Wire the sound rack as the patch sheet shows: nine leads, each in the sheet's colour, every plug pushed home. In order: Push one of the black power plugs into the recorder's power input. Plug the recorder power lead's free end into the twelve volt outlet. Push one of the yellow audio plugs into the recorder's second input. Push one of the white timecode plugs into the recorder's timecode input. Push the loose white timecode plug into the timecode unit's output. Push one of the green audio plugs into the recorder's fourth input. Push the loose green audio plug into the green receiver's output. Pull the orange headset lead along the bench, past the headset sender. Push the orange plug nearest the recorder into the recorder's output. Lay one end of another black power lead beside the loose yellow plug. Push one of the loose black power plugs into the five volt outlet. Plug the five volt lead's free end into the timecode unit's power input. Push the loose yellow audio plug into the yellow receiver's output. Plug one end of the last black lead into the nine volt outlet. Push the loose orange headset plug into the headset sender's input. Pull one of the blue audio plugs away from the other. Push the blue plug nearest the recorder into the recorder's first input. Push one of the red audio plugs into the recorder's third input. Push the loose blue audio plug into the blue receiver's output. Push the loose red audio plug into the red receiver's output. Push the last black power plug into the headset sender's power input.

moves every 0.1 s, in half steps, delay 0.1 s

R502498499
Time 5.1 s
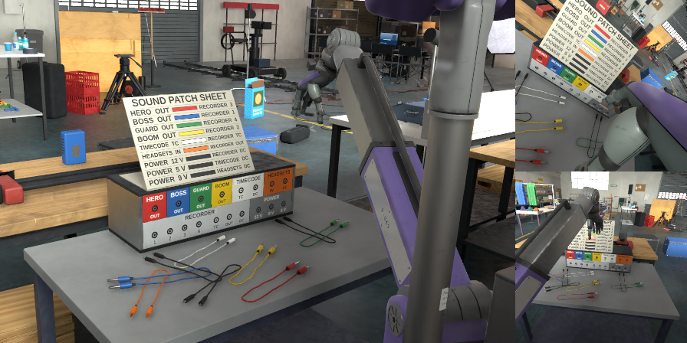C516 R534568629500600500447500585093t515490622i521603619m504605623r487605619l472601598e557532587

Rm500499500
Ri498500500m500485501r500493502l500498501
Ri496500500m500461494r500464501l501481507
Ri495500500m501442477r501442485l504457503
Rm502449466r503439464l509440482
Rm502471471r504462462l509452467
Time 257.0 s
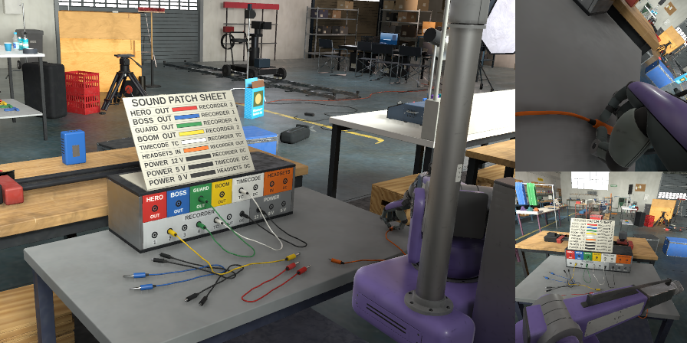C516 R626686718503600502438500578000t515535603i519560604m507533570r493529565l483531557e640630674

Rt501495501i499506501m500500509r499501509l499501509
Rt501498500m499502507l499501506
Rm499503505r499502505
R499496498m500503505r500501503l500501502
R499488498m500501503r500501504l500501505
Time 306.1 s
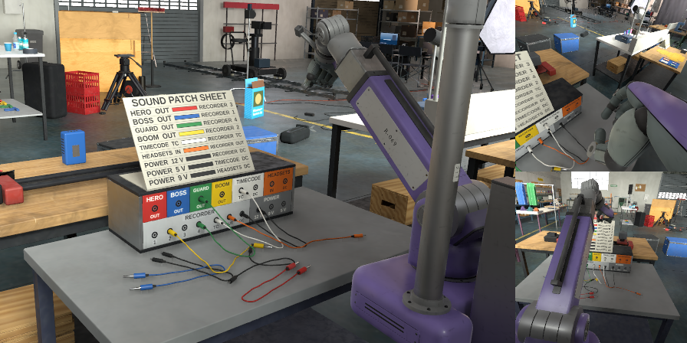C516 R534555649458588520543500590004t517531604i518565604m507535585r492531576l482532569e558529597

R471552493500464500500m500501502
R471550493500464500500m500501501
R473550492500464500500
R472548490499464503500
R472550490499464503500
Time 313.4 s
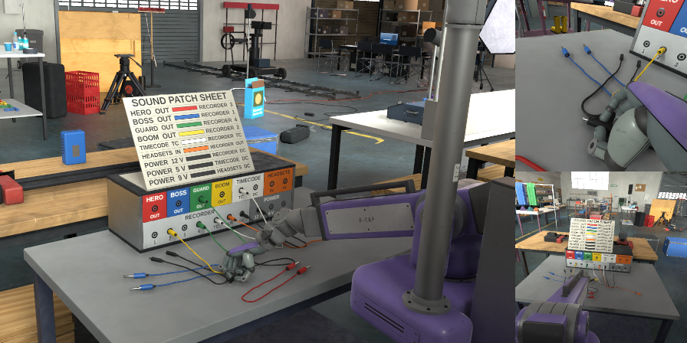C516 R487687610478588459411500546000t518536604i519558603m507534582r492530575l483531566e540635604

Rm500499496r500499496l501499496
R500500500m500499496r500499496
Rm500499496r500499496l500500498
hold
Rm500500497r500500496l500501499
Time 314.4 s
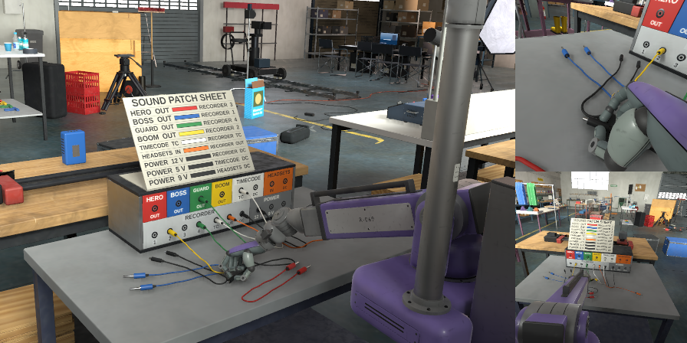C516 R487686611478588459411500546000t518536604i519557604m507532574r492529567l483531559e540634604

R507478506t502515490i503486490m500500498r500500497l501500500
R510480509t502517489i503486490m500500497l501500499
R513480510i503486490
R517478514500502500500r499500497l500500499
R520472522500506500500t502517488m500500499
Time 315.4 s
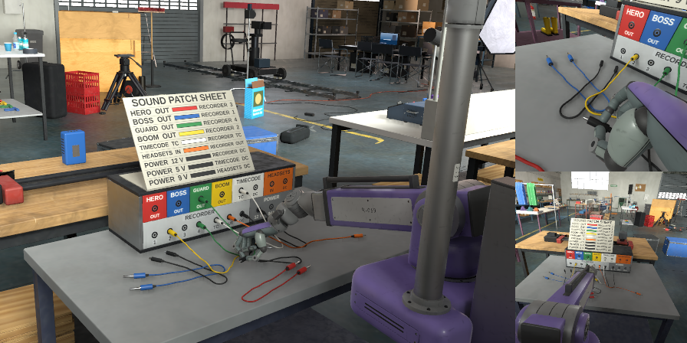C516 R497674623475588460415500553000t518537605i519556603m507532570r492529564l483531557e549625611

R553480553500516500500
R557484556500518500500
R557488556500518500500
R558490556500516500500
R559490553502516499500
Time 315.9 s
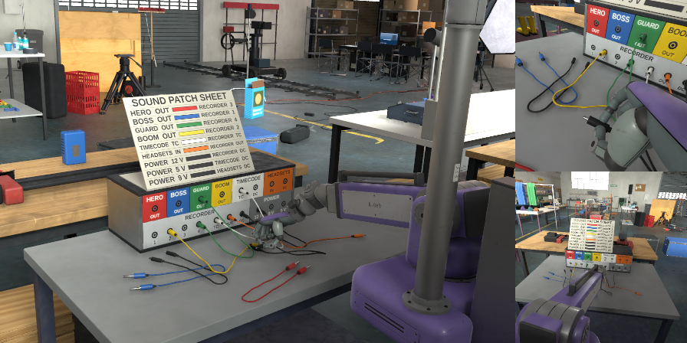C516 R511670637469588464424500565000t518537605i519556603m507532570r492529564l483531557e561622618

R559490553502516499500
R558490554502518499500
R559492551500518500500
R562492550500518500500t502517487i503486491
R564494549500520500500
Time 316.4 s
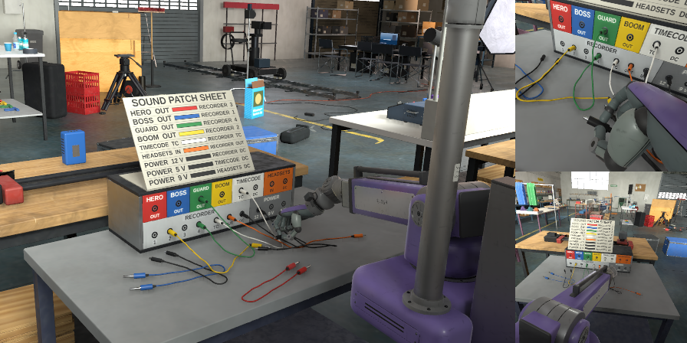C516 R525668650464588469435500576000t518537605i519556603m507532570r492529564l483531557e572620624

R564498549502522499500
R564502542502524499500
R564506538499524498500
R568506536499524498500
R567504539500524500500
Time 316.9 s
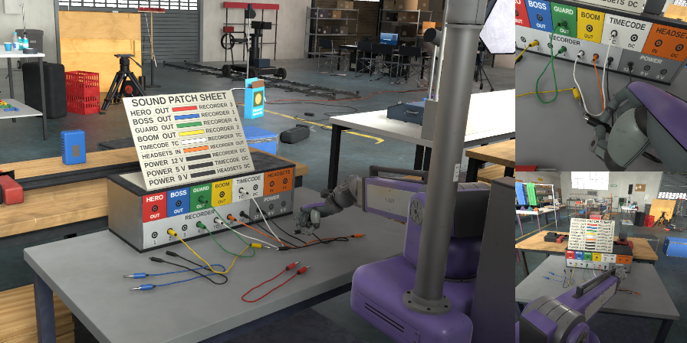C516 R541669662459588477451500587000t518537605i519556603m507532570r492529564l483531557e584621627

R568502538502524499500
R568502538502526499500
R567502541502524499500
R568502543500524500500
R563500541499522498500
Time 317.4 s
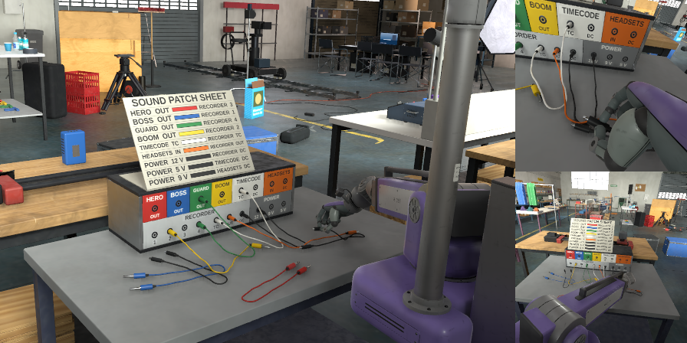C516 R558670672455588486470500596000t518537605i519556603m507532570r492529564l483531557e595622630

R553500532499518498500
R538500523502514499500
R526502515502510499500
hold
R505500502
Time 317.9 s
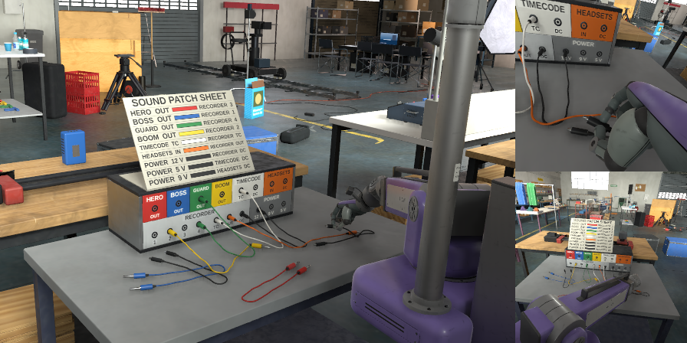C516 R567671678454588491481500598000t518537605i519556603m507532570r492529564l483531557e600622632

hold
hold
hold
R500498504500504500500
R499498509498508501500
R496498517498514501500
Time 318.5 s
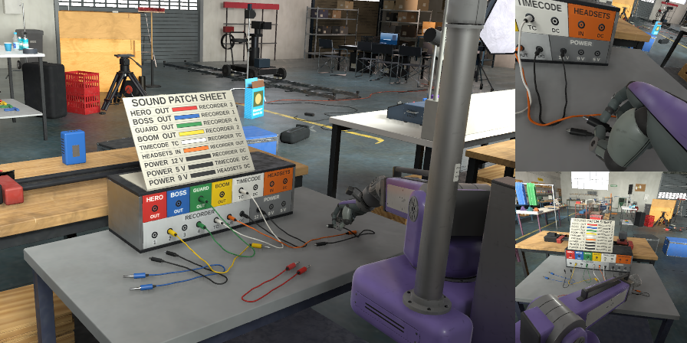C516 R567671679454588492484500599000t518537605i519556603m507532570r492529564l483531557e600622632

R494498522497518499500
R491498530496524500500
R491498534496530500500
R490498539496532502500t502517486i503487492
R489496540496532502500
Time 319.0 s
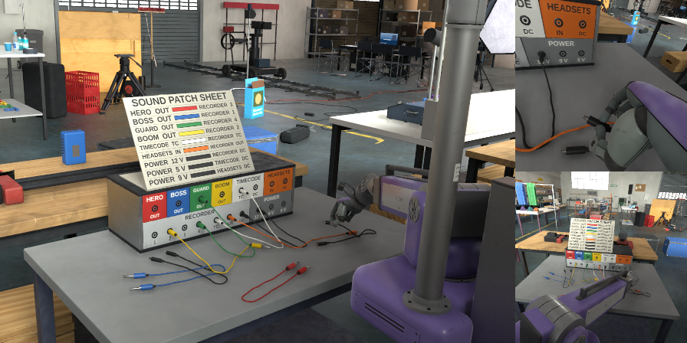C516 R565670687452588499505504600000t518537605i519556603m507532570r492529564l483531557e594621635

R487496540494532501500
R486498539494532501500
R485498537496534500500
R485498537496534500500
R479500542496534500500
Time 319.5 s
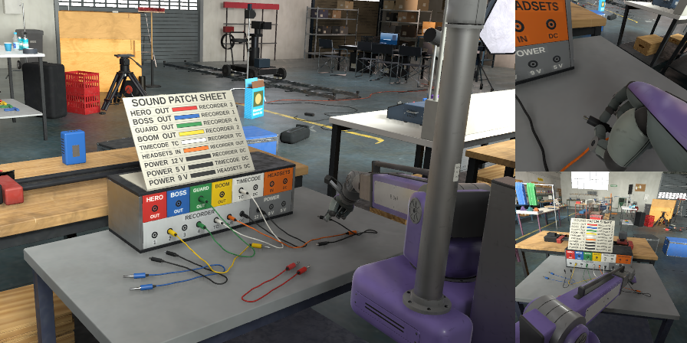C516 R561670697453588508533509594000t518537605i519556604m507532570r492529564l483531557e584620642

R475504548494534502500
R468506553493534505500
R464506554493536505500
R464506554493536505500
R464506554493536505500
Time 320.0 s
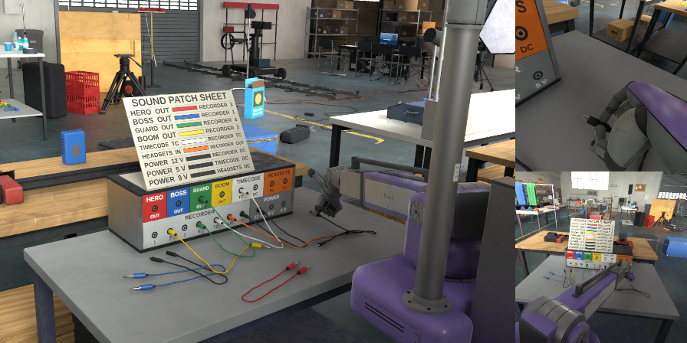C516 R553672711454587517559516579000t518538605i519556604m507532570r492529564l483531557e570621655

R465506552495532504500
R464504548495528504500
R460506550495518504500
R455508554497508503500
R458508550498504505500
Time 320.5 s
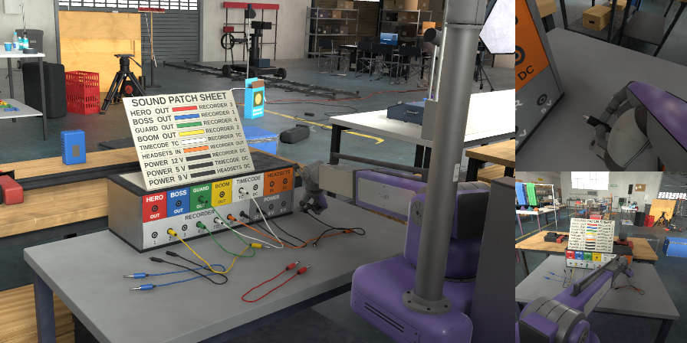C516 R543674725455586522573522565000t518538605i519556604m507532570r492529564l483531557e556622669

R466504543
R474500535499502503500
R478498529
R483498522
R488500518
